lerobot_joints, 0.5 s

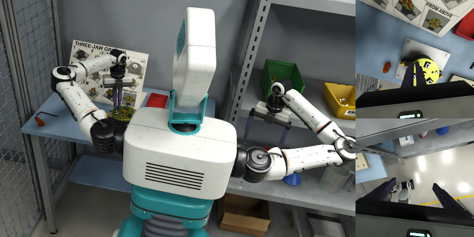R joints 107 72 -83 121 -73 107 -109, 349 -320 182, 0 0 -100, -34 -94 0, 128. L joints 106 52 -106 81 -80 89 -124, 526 352 98, 0 0 -100, 47 -88 0, 8. Torso joints 346. Base. Camera -704 -26 969, 81 5 -58, 15 -98 12
{"right_j1.pos": 107.2, "right_j2.pos": 72.3, "right_j3.pos": -82.9, "right_j4.pos": 120.8, "right_j5.pos": -72.8, "right_j6.pos": 107.4, "right_j7.pos": -108.9, "right_grip.pos": 100, "left_j1.pos": 105.9, "left_j2.pos": 51.8, "left_j3.pos": -105.8, "left_j4.pos": 80.6, "left_j5.pos": -79.8, "left_j6.pos": 88.5, "left_j7.pos": -124.3, "left_grip.pos": 6, "t1.pos": 345.9, "forward.pos": 0.0, "left.pos": 0.0, "turn_left.pos": 0.0}

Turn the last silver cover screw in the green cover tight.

{"right_j1.pos": 107.2, "right_j2.pos": 72.3, "right_j3.pos": -82.9, "right_j4.pos": 120.7, "right_j5.pos": -72.7, "right_j6.pos": 107.5, "right_j7.pos": -108.9, "right_grip.pos": 100, "left_j1.pos": 106.7, "left_j2.pos": 51.6, "left_j3.pos": -107.1, "left_j4.pos": 80.6, "left_j5.pos": -79.2, "left_j6.pos": 88.0, "left_j7.pos": -114.9, "left_grip.pos": 0, "t1.pos": 345.4, "forward.pos": 0.0, "left.pos": 0.0, "turn_left.pos": 0.0}
